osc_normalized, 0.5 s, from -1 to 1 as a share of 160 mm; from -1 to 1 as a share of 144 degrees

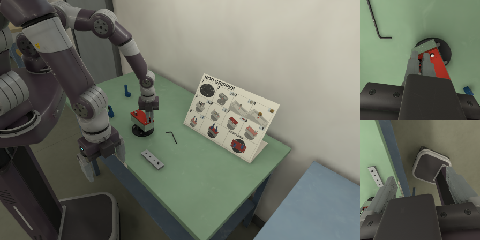R 308 -339 1085, 0 0 -100, -84 -54 0, 94. L 483 87 905, 0 0 -100, -99 15 0, 9. Base. Camera 401 -806 1602, 20 76 -62, 97 -23 3

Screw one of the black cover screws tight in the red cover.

[0.000, 0.000, 0.000, 0.000, 0.000, 0.000, -1.00, -0.019, 0.009, -0.001, -0.001, 0.000, -0.137, 1.00, 0.000, 0.000, 0.000]
